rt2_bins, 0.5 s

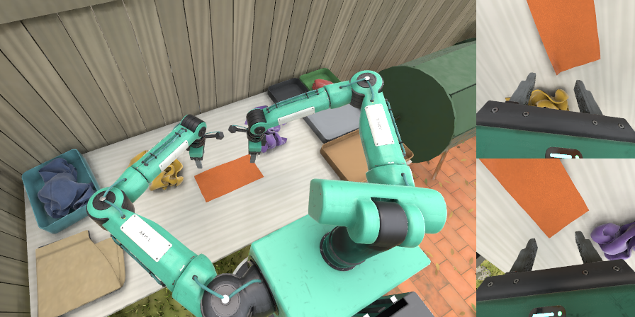R 550 -86 154, 1 2 -100, 89 -45 0, 64. L 620 123 156, -2 -2 -100, -88 48 1, 65. Base. Camera 47 252 1067, 47 -25 -85, -44 -90 2

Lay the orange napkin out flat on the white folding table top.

0 109 140 120 130 127 72 106 141 115 119 126 128 65 108 128 128 128
